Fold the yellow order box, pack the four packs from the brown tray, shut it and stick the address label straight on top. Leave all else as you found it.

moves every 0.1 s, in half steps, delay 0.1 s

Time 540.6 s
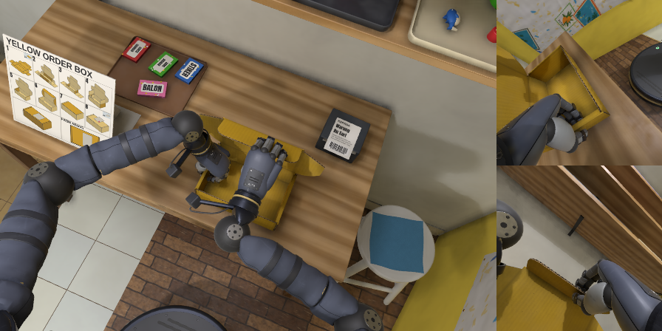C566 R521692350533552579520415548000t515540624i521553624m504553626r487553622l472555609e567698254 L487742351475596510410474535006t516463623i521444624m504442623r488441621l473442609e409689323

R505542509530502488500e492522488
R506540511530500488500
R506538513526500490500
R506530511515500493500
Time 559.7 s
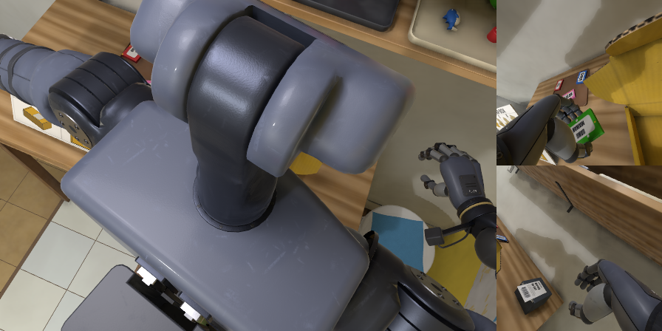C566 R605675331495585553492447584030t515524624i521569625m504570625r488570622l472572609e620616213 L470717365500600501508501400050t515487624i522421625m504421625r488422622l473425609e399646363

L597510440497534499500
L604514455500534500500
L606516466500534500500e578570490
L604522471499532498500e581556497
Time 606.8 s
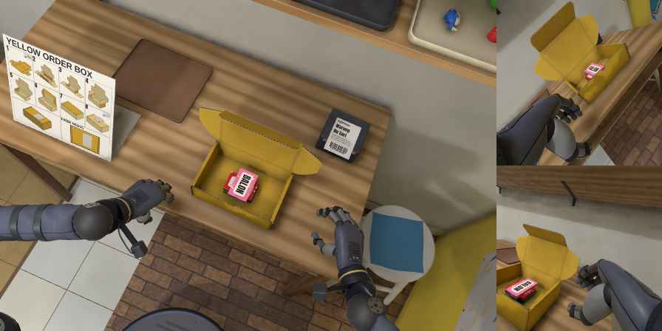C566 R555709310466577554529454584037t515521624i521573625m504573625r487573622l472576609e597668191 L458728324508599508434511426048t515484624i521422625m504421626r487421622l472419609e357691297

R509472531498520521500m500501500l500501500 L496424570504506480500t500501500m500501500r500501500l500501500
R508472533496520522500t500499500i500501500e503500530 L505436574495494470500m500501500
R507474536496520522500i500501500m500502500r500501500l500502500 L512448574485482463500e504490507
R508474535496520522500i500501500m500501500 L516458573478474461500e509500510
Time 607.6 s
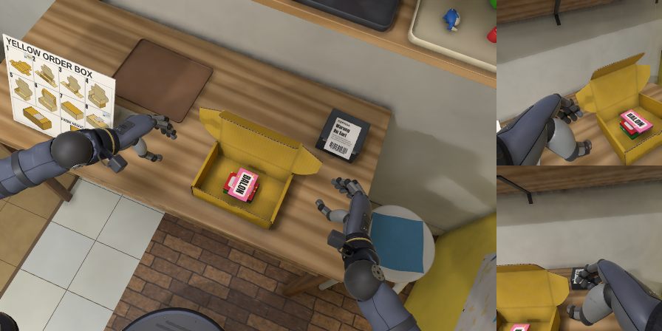C566 R559698325459566562566475571042t515518625i521576625m504576626r487576622l472578609e597670205 L463703356551586501458526413045t515483624i521424625m504423625r487422622l473421609e357684300

R501506552498512513500 L520470567478472461500t500499500i500501500r500501500
R499516546498506507500 L533488569481476466500i500501500
R498520534 L545508568486482475500i501500500
R499518525 L546522549493490485500i500499500
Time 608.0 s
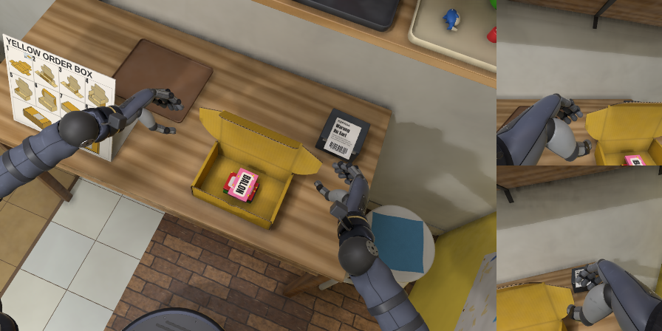C566 R559698335458564565575484565043t515518625i521576625m504576626r487577622l472579609e595674215 L470697371574567500483519403044t515483624i521424625m504423625r487423622l473421609e365691304

R499512519 L538524528
R498504509 L520516511
hold
hold
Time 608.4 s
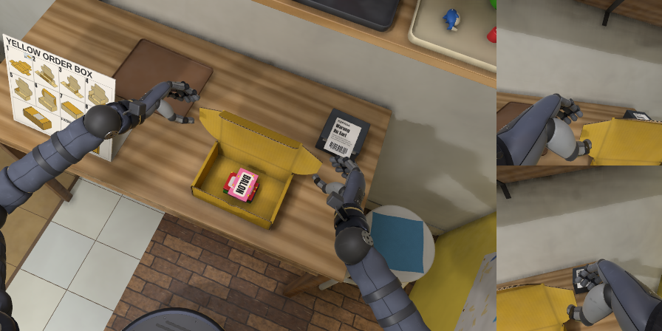C566 R559701340458564565575484564043t515518625i521576625m504576626r487577622l472579609e594676219 L478701379578562501488516402044t515482624i521423625m504423625r487423622l473421609e375696307

R500500500
hold
hold
R488514516e494506521 L521516500500498500500
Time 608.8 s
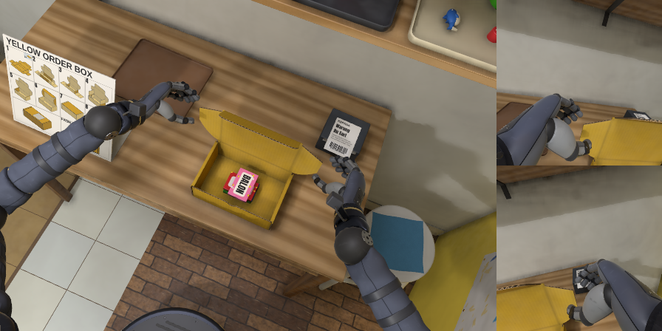C566 R559701340458564565575484564043t515518625i521576625m504576626r487577622l472579609e594676219 L478701378578562501489517402044t515482624i521423625m504423625r487423622l473421609e375696307

R476528532502500499500e486516538 L540530501
R476528537 L543532504
R481522529 L533524507
R489510514 L518512503
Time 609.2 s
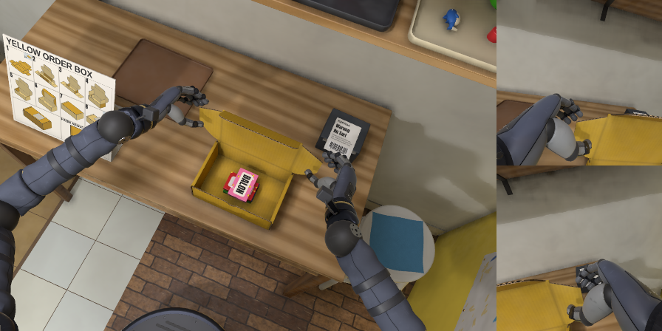C566 R555706345458563565575483564043t515518625i521576625m504576626r487577622l472579609e592679225 L484706379578562502489516402044t515482624i521423625m504423625r487423622l473421609e380700308

L504502499500498500500
hold
Rt500505500i500496500m500495500r500495500l500497500 Lt500496500i500504500m500504500r500504500l500503500
Rt500506500i500495500l500496500 Lt500495500i500505500m500505500r500505500l500504500
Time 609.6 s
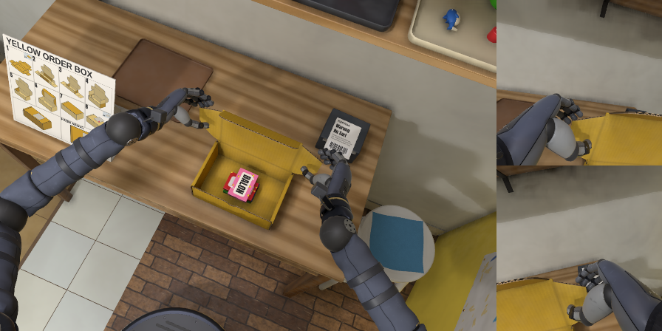C566 R554707347458563565575483564043t515518625i521576625m504576626r487577622l472579609e591680227 L486707379578562502490516402044t515482624i521423625m504423625r487423622l473421609e383701308

Rt500506500i500495500m500495500r500495500l500496500 Li500505500m500505500r500505500l500504500
Rt500505500i500495500m500494500r500495500l500496500 Lt500496500i500505500m500505500r500505500l500504500
Rt500505500i500495500m500495500r500495500l500496500 Lt500496500i500505500m500505500r500505500l500504500
Rt500505500i500495500m500494500r500494500l500495500 Lt500496500i500505500m500505500r500505500l500504500
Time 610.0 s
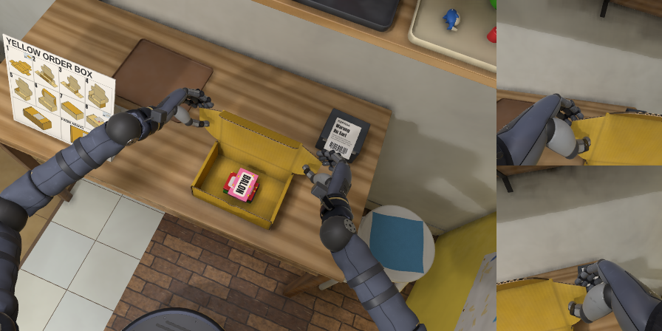C566 R554707347458563565575483564030t515524625i521570625m504570626r487571622l473574609e591680227 L486707379578562502490516402033t515478624i521429625m504429625r487429622l473426609e383701308

Rt500505500i500495500m500494500r500494500l500495500 Lt500496500i500505500m500505500r500505500l500505500
Rt500505500i500495500m500494500r500494500l500495500 Lt500496500i500505500m500505500r500505500l500505500
Rt500505500i500495500m500494500r500494500l500495500 Lt500496500i500505500m500505500r500505500l500505500
Rt500505500i500495500m500494500r500494500l500495500 Lt500495500i500505500m500505500r500505500l500505500
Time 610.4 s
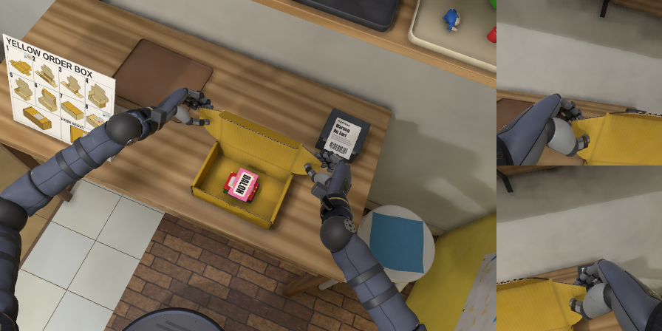C566 R554707347458563565575483564017t515530625i521564625m504562626r487563622l473568609e591680227 L486707379578562502490516402022t515473624i521436625m504436625r487435622l473431609e383701308

Rt500505500i500495500m500494500r500494500l500494500 Lt500495500i500505500m500505500r500505500l500505500
Rt500505500i500494500m500494500r500494500l500494500 Lt500495500i500506500m500505500r500505500l500505500
Rt500506500i500494500m500494500r500494500l500494500 Lt500495500i500506500m500505500r500505500l500506500
Rt500506500i500494500r500499499l500494500 Lt500495500i500506500m500505500r500505500l500506500
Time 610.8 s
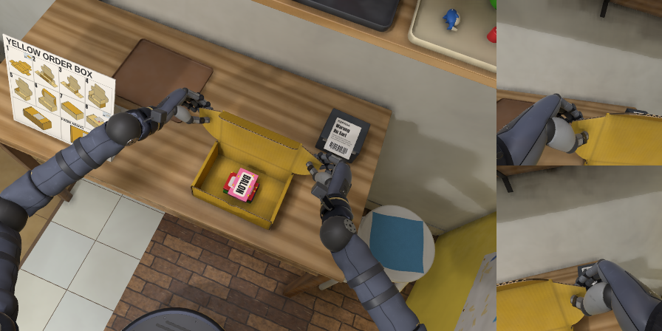C566 R554707347458563565575483564005t515536625i521558626m504555626r487556622l472561610e591680227 L486707379578562502490516402010t515467625i521442626m504442625r487442622l473438609e383701308

Rt500503499i500498500m500498499r500498499l500492500 Lt499495500i500506500m500505500r500505500l500506500
Rt500508497i500497498m500498498r501497499l500493500 Lt499495500m500505500r500502500l500506500
Rt501513494i499495497m500496497r501498499 Lt500496498i500503498m500500499l500507500
Rt501516494i499494497m500495497r501497499 Lt501490496i499506497m500500499r500502499
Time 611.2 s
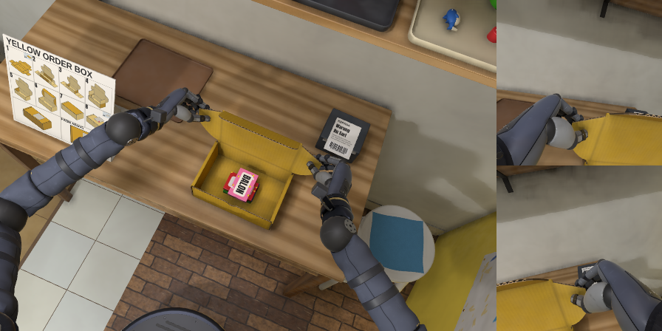C566 R554707347458563565575483564001t515538625i521554626m504553626r487554622l472552610e591680227 L486707379578562502490516402002t515464625i521446627m504448626r487447622l473445610e383701308

Lt502485494i499508496m500501498
Ri500494498r500498499l500499500 Lm500503498
R499500498500502500500r500498499 L499500498498498501500m500504498r501503499
R494498493495514504500 L497498490493486504500
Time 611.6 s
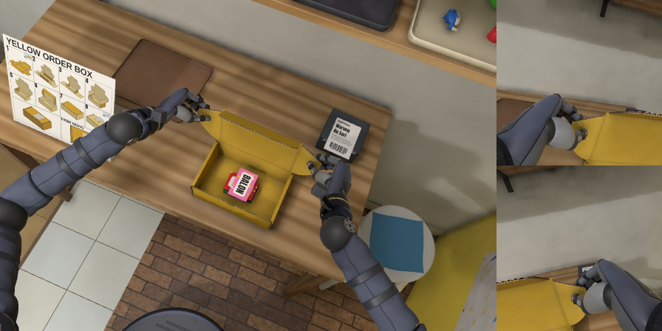C566 R554707347458563565575483564000t515539624i521553625m504553625r488554622l472550610e591680227 L486707379578562502490516402000t516462624i521448625m504447625r487447622l473450610e383701308

R488498487488526508500 L497496482489472505500e513514496
R484498482486532510500 L497496478487466504500m501503499
R482498482488532510500 L501496477486464502500
R479500485491532511500 L505496474486464502500
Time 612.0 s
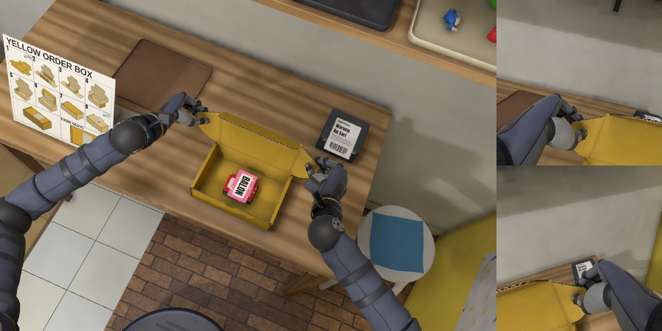C566 R552707345466566567585491552000t515539624i521553625m504553625r487555622l472550610e589682231 L486707376575565511507509401000t515462624i521448625m504447625r488446622l473450610e385704307

R477502486493532512500 L506496473485464500500
R473502487496532514500e475512541 L508498472486464496500
R472502490496534516500e473512544 L512498471486464494500
R471504494498532515500e469516543 L514500471488464493500
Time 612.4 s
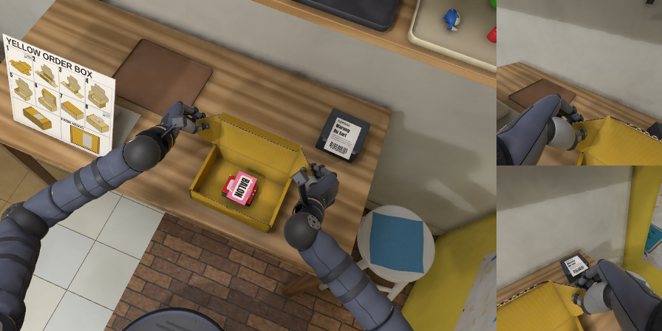C566 R549706342477567571595501530000t515540624i521553625m504553625r487555622l473550610e585684238 L485707372570567524534499406000t515462624i521449625m504447625r487445622l473450610e393709306

R472504496501532516500e467520541 L517502472491466490500
R472506498505532515500e464522540 L519502473492466488500
R471508500507532515500 L520504475492466486500
R471510502509530516500 L522504477493466485500e553514490
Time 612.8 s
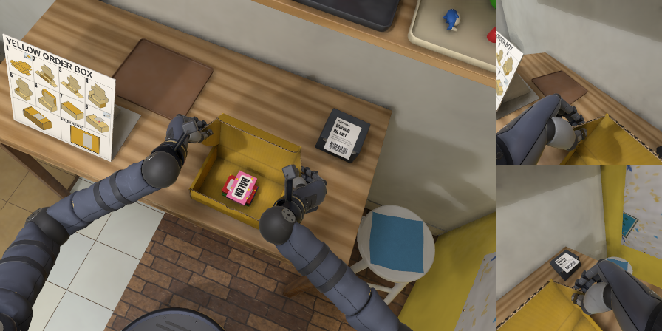C566 R544706340488564576599512505000t515539624i521553625m504553625r488553621l473550610e579688246 L487707366566565538558489419000t515462624i521448625m505448625r488448622l473450610e404713305

R473512500513530515500 L523506479495466485500
R476516497516526510500e461540516 L523506479499468482500
R477520492520520504500e463550503 L519508480505474482500
R479528485525512494500e470558484 L509514474518484484500
